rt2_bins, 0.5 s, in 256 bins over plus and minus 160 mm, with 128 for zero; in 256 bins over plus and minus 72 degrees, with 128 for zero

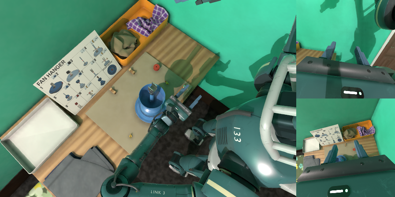R 469 -176 671, 70 -5 -71, -8 -100 -1, 52. L 286 -73 336, -16 -99 8, -99 16 0, 60. Base. Camera 299 249 1059, 17 -25 -95, -82 -58 0

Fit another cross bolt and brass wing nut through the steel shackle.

0 128 128 128 128 128 128 134 128 128 128 128 128 128 116 142 93 128
